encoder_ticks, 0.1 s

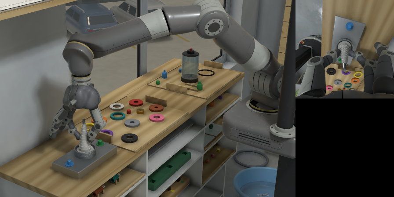R joints -71 44 -30 69 -3 85 4, 453 540 99, 0 0 -100, 98 22 0, 21, tips 0 -24 175, 30 96 176, 0 20 177, -30 102 174. Torso joints 664. Base. Camera -487 1555 812, 52 -76 -39, -82 -57 1
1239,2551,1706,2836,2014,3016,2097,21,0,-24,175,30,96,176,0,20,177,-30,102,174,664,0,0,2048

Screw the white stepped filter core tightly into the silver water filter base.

1239,2552,1705,2835,2014,3018,2102,6,0,-19,174,30,95,176,0,13,175,-30,104,173,664,0,0,2048
